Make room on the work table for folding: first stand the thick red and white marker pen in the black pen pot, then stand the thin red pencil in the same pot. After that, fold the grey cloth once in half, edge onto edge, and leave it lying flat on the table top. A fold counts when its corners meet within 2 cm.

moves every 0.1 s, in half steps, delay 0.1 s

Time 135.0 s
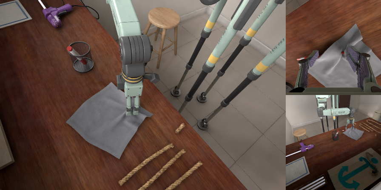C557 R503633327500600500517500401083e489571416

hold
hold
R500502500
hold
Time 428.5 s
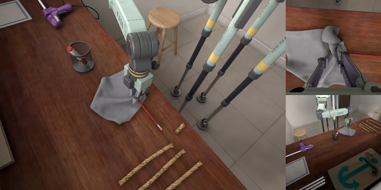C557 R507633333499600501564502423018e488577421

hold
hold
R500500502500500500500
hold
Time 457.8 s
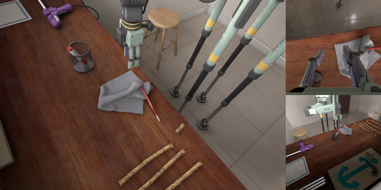C557 R500620368500600500545500411055e489569456

R509500481502500500500
R512498476502500502503
R513498470504500503500
R515502466504498503500
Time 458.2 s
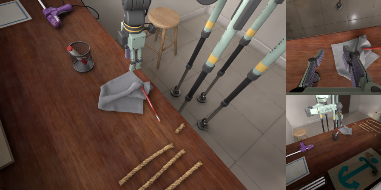C557 R503619363499600502545502411057e488569450

R515502468504500503495
R517502468504500503500
R517500470504500503500
R513500472504500503500
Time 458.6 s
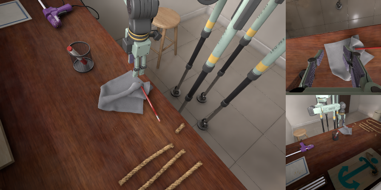C557 R506620356497600505546506411053e487567440

R512502474
R514502474504498501500
R512502476504498503500
R510502477504500503503
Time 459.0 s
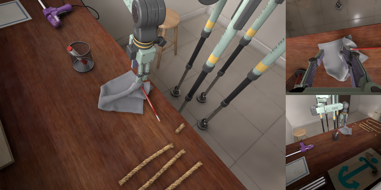C557 R509620350496600508546509412053e488566432

R510502477504500503503
R512504478504500503503e505480468
R511510479502500500494e506476477
R509516481500500500500
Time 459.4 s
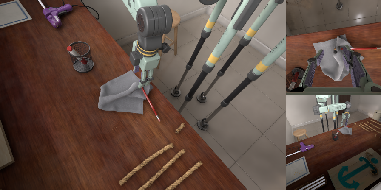C557 R511621346494599511546513412056e489562425

R506522485e502498484
R506522489500500500504
R505518491
R503514494
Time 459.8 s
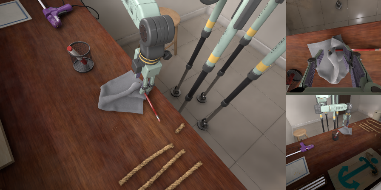C557 R513625343494599511546513412053e489563422

R501508496498500500514
hold
R500500500500500500497
hold
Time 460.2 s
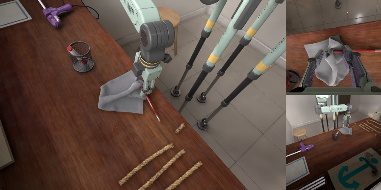C557 R513627342494599511546512412064e489563421

hold
hold
hold
hold
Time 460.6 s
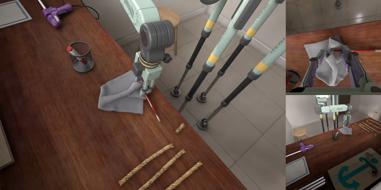C557 R513627342494599511546512412050e489563421

hold
R500502500
R500506502
R502508502
R502510502
R500510500
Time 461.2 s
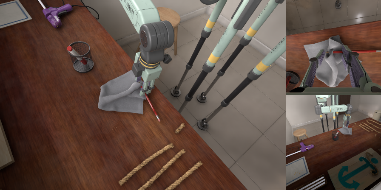C557 R513628342494599511546512412050e489564422

R500508502
R500508502
R500508502
R500506500
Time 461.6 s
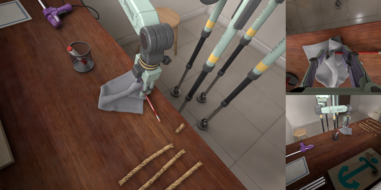C557 R513630342494599511546512412050e489565422

R500504500
hold
hold
R498500502
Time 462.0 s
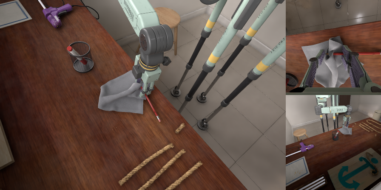C557 R513631342494599511546512412050e489565422

R497500504500500500496
R497500504
R497500504500500500493
R497500504
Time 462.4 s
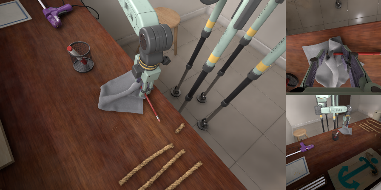C557 R513630343494599511546512412045e488565423

R497500504500500500495
R497498504
R497498504500500500495
hold
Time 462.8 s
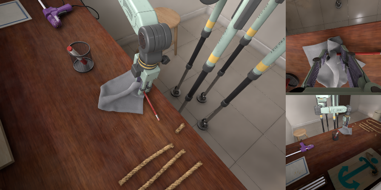C557 R512630344494599511546512412037e488565424

R497500504
R500500502500500500497
hold
R500500500
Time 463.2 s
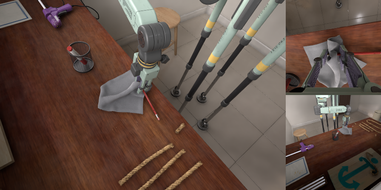C557 R512630344494599511546512412032e488565424

hold
hold
hold
hold
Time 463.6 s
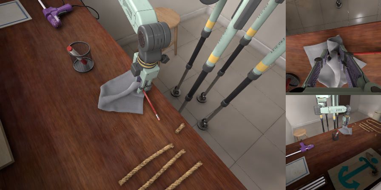C557 R512630344494599511546512412032e488565424

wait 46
R500502500
R500504500
R500504500
R500504500
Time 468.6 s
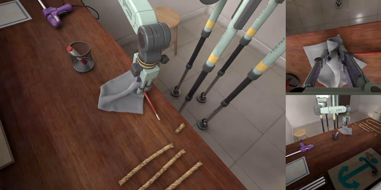C557 R512631344494599511546512412032e488565424

R500506500
R500504502
R499502504
R499500504500500500496
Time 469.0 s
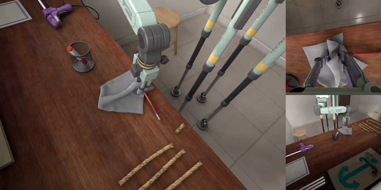C557 R512631345494599511546512412032e488565425

R499500504
hold
hold
R500500500500500500496
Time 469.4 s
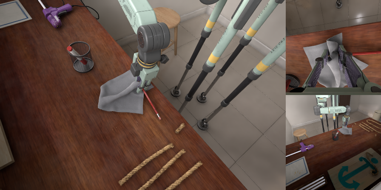C557 R512631345494599511546512412028e488565425

hold
hold
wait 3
R500500500500500500490
R500500500500500500490
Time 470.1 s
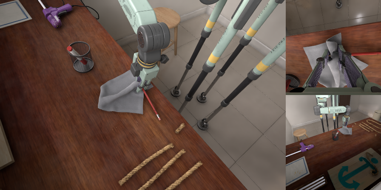C557 R512631345494599511546512412024e488565425

R500500500500500500490
R500502500500500500490
R497502504502500500490
R497502504502500500490
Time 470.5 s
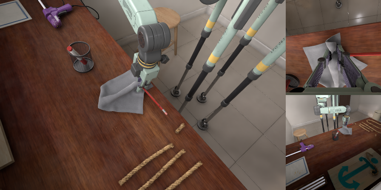C557 R512631345495599510546512412019e488565425

hold
hold
R488502512
hold
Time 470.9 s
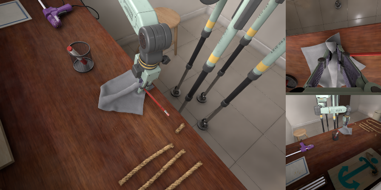C557 R513631344495599510547511412018e488566424

hold
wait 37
R488502512507502505500
R488502512511502508500
R488502512513502508500
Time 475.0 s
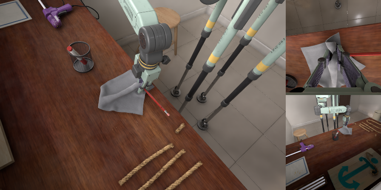C557 R513631343494599511547512413018e489565422

R486502514513502508500
R486502512515502508500
R488502512517504511500
R486502514517504511500
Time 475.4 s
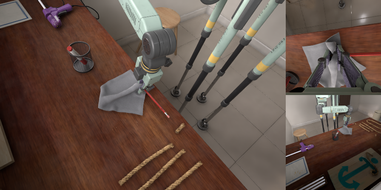C557 R514631343491598518547520414018e490563416

R485504516515502508500
R483504518513502508500
hold
hold
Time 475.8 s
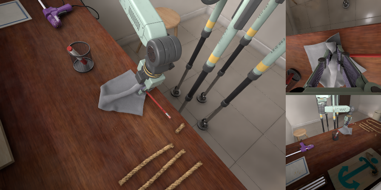C557 R514631342487596523546526415017e491562413

R482504522
hold
hold
R480506521
R480508521
